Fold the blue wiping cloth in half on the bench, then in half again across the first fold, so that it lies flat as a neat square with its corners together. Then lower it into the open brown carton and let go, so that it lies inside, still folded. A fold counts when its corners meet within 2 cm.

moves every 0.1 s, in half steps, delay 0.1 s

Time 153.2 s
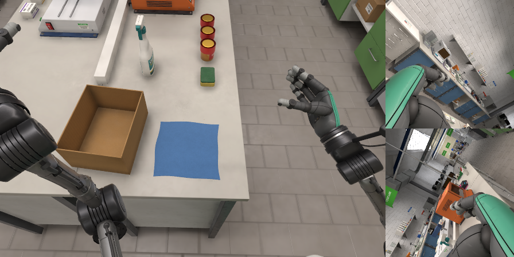C558 R553601345413483546546505589096t515488623i521606624m504606625r487607622l472604602e632664260 L413556329490492599600501510096t515512623i521394624m504394625r487393622l472396602e443646286

hold
R499492498e476516504 L499492498e524492509
R499474496e439534506 L501476496e560474522
R501458497e413530506 L501462496e582454523
R502454499e408514502 L501456497e584444516
R500460500e412504496 L501460502e579444509
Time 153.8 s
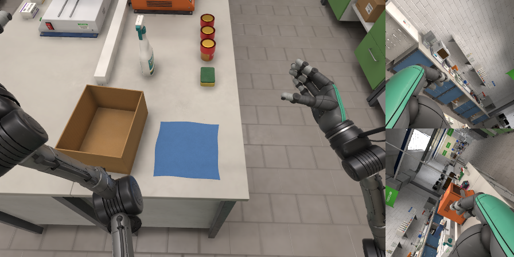C558 R553594345413483546546505589096t515488623i521606624m504606625r487607622l472604602e621668262 L413549328491491599600501509096t515512623i521394624m504394625r487393622l472396602e454640290

R498472501e419502492 L499472504e573454504
R499490504e430510494 L500490506e565470503
Re457512498 Le539488503
L501504504
hold
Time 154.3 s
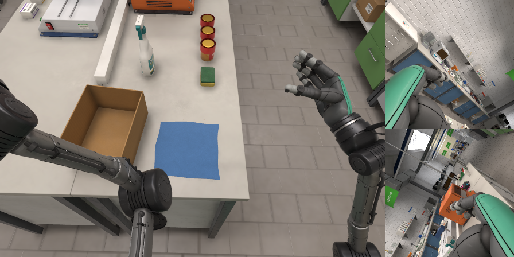C558 R553590345413484546546505589096t515488623i521606624m504606625r487607622l472604602e602670260 L413545328491491599600501510096t515512623i521394624m504394625r487393622l472396602e471630291

hold
R496506495500500494500 L504510501496504506500e482516496
R494516494500498487500 L510524505493508511500e462538488
R490524495500498483500 L514536510491512516500e451556479
R488528496501498478500 L518544511490516520500e441564469
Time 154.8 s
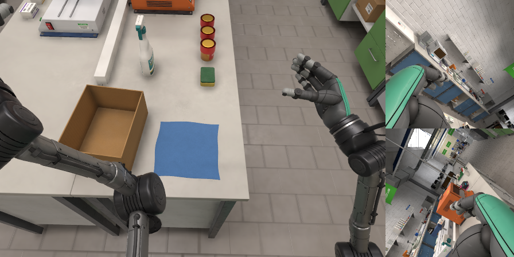C558 R552592344412489545546502589096t515488623i521606624m504606625r487607622l472604602e603670260 L415549330495494600600507506096t515512623i521394624m504394625r487393622l472396602e468634290

R485534494502496474500 L523552511487518524500e435570459
R484538491500496470500 L525558512486520526500e451566455
R484538491500496470500 L528560514486522526500e475558458
R485538493500496470500 L527560512486522526500e484554459
R485538493500496470500 L529560511486520526500e474550456
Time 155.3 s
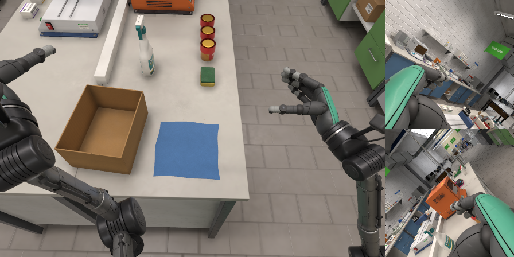C558 R548603343410512543542490590096t515488623i521606624m504606625r487607622l472604602e611669258 L422565334512508599595529486096t515512623i521394624m504394625r487393622l472396602e455652280

R482540491500496470500 L529560511486520526500e476546453
R482540491500496470500 L527560512484520527500
R482536491502496470500 L529558509486520526500
R482538491502496470500 L532560508486522526500
R485538493500496470500 L532560506484522527500
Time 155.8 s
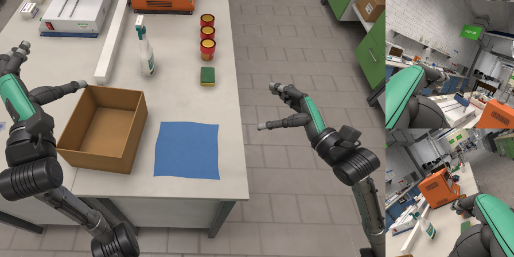C558 R543615340416536540534478591096t515488623i521606624m504606625r487607622l472604602e617666257 L431583336526527593580547463096t515512623i521394624m504394625r487393622l472396602e450664267

R484538491501496472500 L532560506484520527500
R482540491500496470500 L532560506485520524500
R480540492500496470500 L533558504485520524500
R482540491500496470500 L534558501486520526500
R482540489500496470500 L536560500486520526500
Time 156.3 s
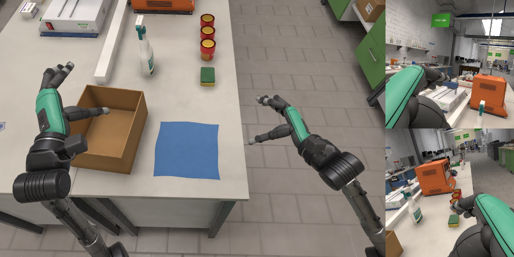C558 R539627338427558537523470592096t515488623i521606624m504606625r487607622l472604602e620663258 L440600337534547581558558442096t515512623i521394624m504394625r487393622l472396602e447671256

R482540489500496470500 L537560498486520526500
R482538489501496472500 L539560497484520527500
R482540489501496472500 L539560497484522527500
R480542490500496470500 L539560497484522527500
R480542490500496470500 L537560496486520526500
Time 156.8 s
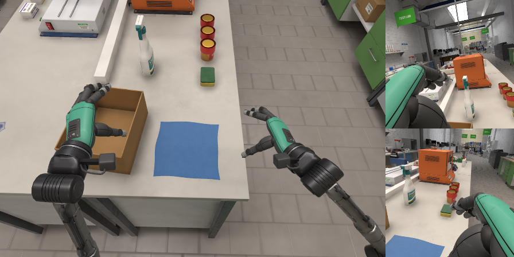C558 R535639335445575535511465593096t515488623i521606624m504606625r487607622l472604602e620662260 L451618336534566566529560425096t515512623i521394624m504394625r487393622l472396602e443675246

R480542490500496470500 L537562498485520524500
R482542489500496470500 L539562497485520524500
R482544489500496470500 L539562497484520527500
R480544490500496470500e487492517 L540564499484520527500
R480544490500496470500 L540566499486520526500
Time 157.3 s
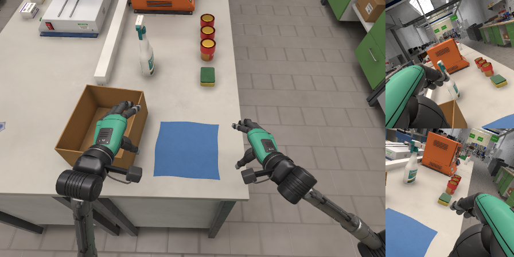C558 R530652333467588534497463593096t515488623i521606624m504606625r487607622l472604602e616661264 L461636334527583550500552414096t515512623i521394624m504394625r487393622l472396602e439675239

R480546492501496472500 L538564500486520526500
R482544491502496474500 L536560500487518524500
R484540491500496477500 L532556500488516521500
R487534492499498479500 L525546500489514517500
R488526496501498485500 L521534499492512513500
